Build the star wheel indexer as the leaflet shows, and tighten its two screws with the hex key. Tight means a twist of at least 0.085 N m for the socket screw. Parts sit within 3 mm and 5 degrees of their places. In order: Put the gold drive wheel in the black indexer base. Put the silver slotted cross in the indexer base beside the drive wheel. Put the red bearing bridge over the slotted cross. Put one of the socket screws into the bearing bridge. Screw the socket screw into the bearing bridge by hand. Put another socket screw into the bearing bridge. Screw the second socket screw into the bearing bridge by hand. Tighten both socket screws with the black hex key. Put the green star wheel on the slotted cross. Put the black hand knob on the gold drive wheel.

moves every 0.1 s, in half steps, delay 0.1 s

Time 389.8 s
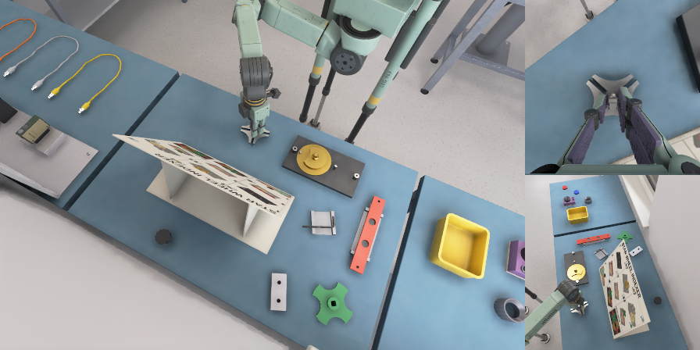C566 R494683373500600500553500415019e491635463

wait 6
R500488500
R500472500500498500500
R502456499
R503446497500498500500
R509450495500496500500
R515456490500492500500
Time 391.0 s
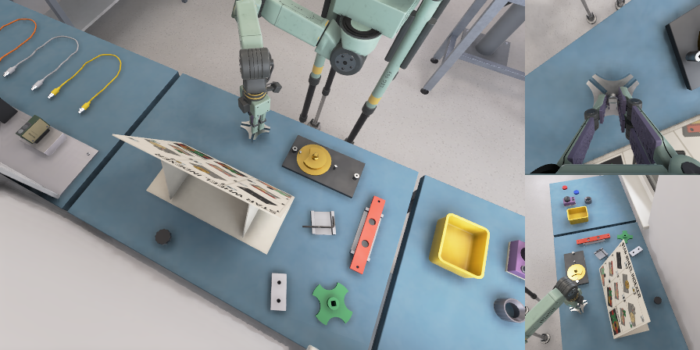C566 R494674373500600499554500416019e492630462

R529466481500488500500
R542474473500486500500
R556478467500486500500
R566482463500486500500
R566488463500486500500
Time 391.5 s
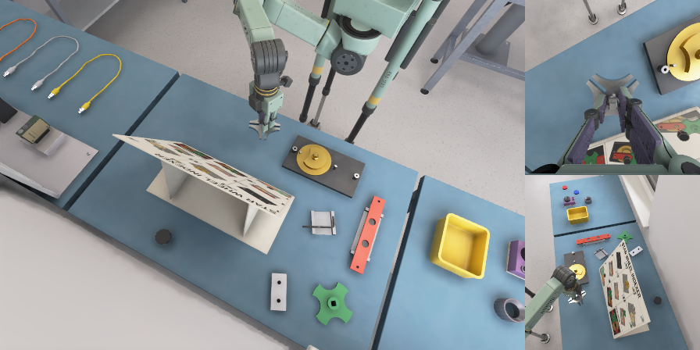C566 R505667367500600500563500423019e491625452

R563494466499486498500e497482456
R561496467499486498500
R562496469500486500500
R562496469500486500500
R564498467499486498500
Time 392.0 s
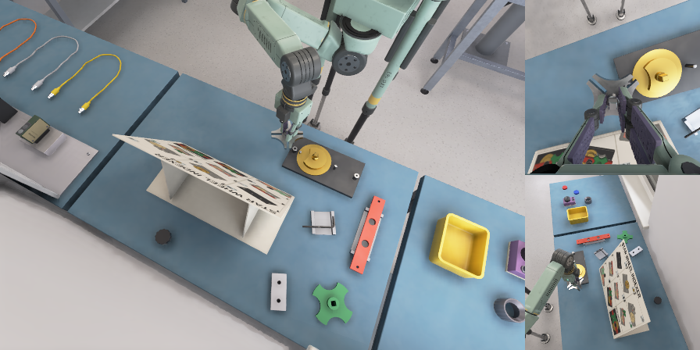C566 R522666358500600500573500432019e490621439

R560498468499486498500
R558498470500486500500
R560498468500488500500e508480444
R558500467500488500500e503500435
R557500468499486498500e498520426
